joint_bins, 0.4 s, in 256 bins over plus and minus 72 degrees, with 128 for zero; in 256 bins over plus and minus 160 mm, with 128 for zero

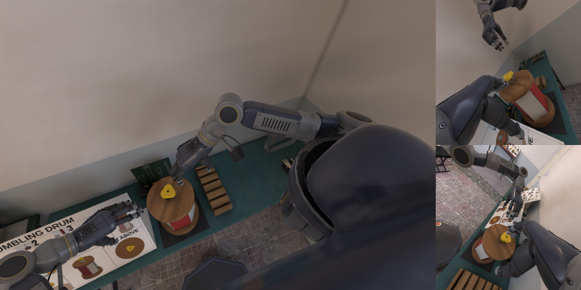R joints 69 69 -92 117 91 -67 -36, 359 -137 386, 0 0 -100, 18 98 0, 77, tips 15 1 124, 24 93 125, 6 93 126, -10 40 66, -21 39 60. L joints 4 2 14 96 62 -99 -85, 377 107 274, 8 -41 -91, -20 89 -42, 96, tips 15 12 123, 21 -104 125, 4 -106 126, -12 -107 122, -28 -104 102. Torso joints 793. Base. Camera 94 -43 887, 50 -34 -79, -56 -83 0

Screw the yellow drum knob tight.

128 128 128 128 128 128 128 206 128 128 128 128 128 128 128 128 128 128 128 128 128 128 128 138 132 137 100 160 112 107 255 128 128 128 128 128 128 128 128 128 128 128 128 128 128 128 128 128 128 128
